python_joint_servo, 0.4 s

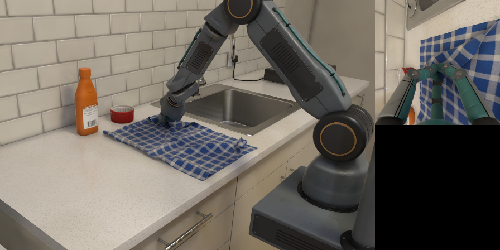R joints -4 41 109 -116 34 -49, 684 -77 952, 60 -43 -68, -54 40 -74, 0, tips 0 -7 147, 7 2 148, -9 3 148. Torso joints 536. Camera -139 882 1412, 56 -74 -36, -78 -62 5
arm.servo_j([-0.064, 0.710, 1.900, -2.026, 0.594, -0.858])
arm.gripper.move(0.000)
arm.move_thumb(0.000, -0.007, 0.147)
arm.move_index(0.007, 0.002, 0.148)
arm.move_middle(-0.009, 0.003, 0.148)
torso.move(0.536)

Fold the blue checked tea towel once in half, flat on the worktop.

arm.servo_j([0.013, 0.697, 1.653, -0.908, 0.534, -1.896])
arm.gripper.move(0.010)
arm.move_thumb(0.000, 0.009, 0.139)
arm.move_index(-0.013, -0.007, 0.135)
arm.move_middle(0.013, -0.008, 0.134)
